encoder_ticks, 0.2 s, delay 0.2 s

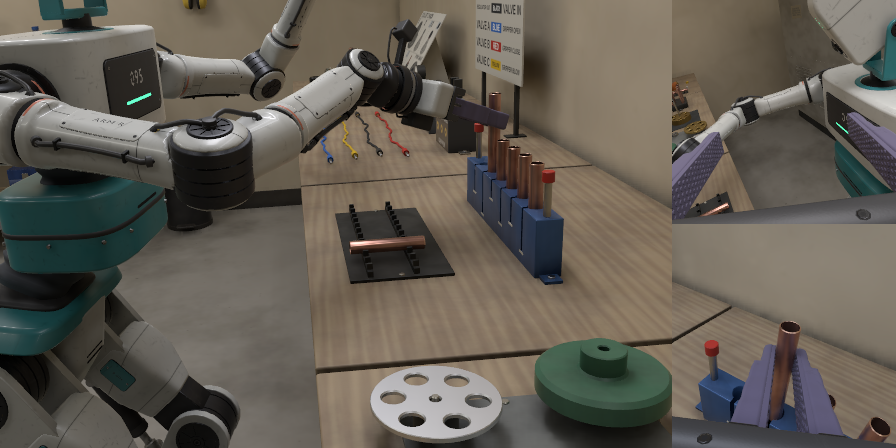R joints 80 18 -75 86 -146 45 48, 687 79 163, 78 52 -35, 56 -83 0, 18. L joints 70 54 -19 96 -29 92 -35, 329 176 390, -26 -94 -21, -96 27 -1, 128. Torso joints 242. Camera 566 -1045 372, -12 94 -32, 99 10 -6
2961,2250,1193,3027,389,2557,2596,18,2846,2660,1833,3145,1718,3095,1654,128,242

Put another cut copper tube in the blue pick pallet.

2942,2250,1191,3027,367,2548,2603,0,2846,2660,1833,3145,1717,3095,1654,128,242
